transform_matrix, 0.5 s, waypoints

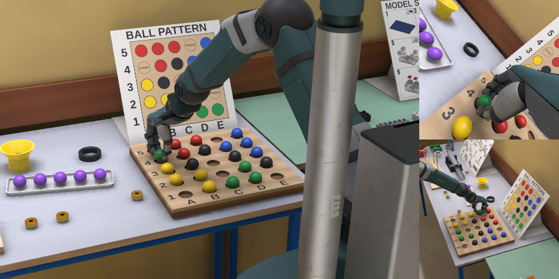R 679 101 810, 2 0 -100, 99 14 2, 24, tips 16 28 124, 24 67 125, 7 67 126. Base. Camera -686 645 1570, 80 -40 -44, -44 -90 1
matrix: -0.137 0.990 0.024 0.679 0.991 0.137 0.004 0.101 0.001 0.025 -1.000 0.810; gripper: 0.024; thumb: 0.016 0.028 0.124; index: 0.024 0.067 0.125; middle: 0.007 0.067 0.126
base: 0.000 0.000 0.000

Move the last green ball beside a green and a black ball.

matrix: -0.040 0.999 0.028 0.628 0.999 0.040 0.001 0.040 0.000 0.028 -1.000 0.842; gripper: 0.009; thumb: 0.016 0.036 0.122; index: 0.023 0.064 0.125; middle: 0.007 0.063 0.124
